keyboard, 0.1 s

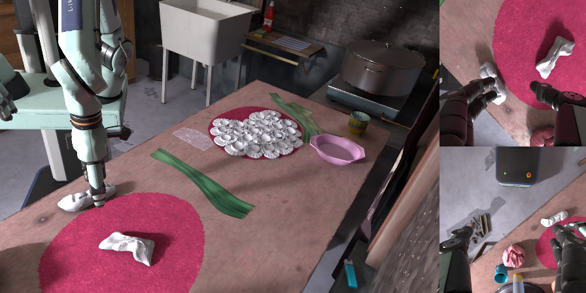R -507 394 601, 0 100 0, 99 0 15, 152, tips 0 -92 177, 15 90 178, -15 90 178. L -234 561 572, 0 100 0, 38 0 -92, 67, tips 0 46 177, 15 -44 178, -15 -44 178. Camera 1462, 6 59 81, 99 -11 0

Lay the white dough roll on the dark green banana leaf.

R> a4 L> a8 w8 q3
